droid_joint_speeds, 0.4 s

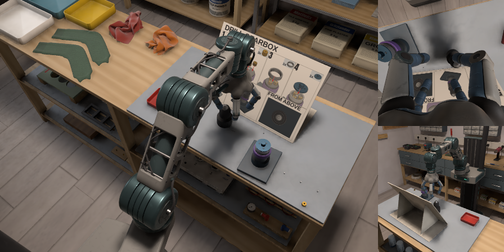R joints -18 15 35 71 0 74 -30, 683 80 167, 0 0 -100, 83 55 0, 78, tips 0 -48 158, 48 0 157, 0 49 157, -49 0 157. Torso joints 589. Camera 13 -276 1063, 46 39 -80, 59 -81 -6

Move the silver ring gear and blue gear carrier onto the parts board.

[0.01, 0.36, -0.32, 0.38, 0.02, -0.06, 0.31, 0.53, 0.000, 0.004, 0.000, -0.003, 0.000, 0.000, 0.000, 0.000, 0.000, -0.003, 0.000, 0.000, 0.000]
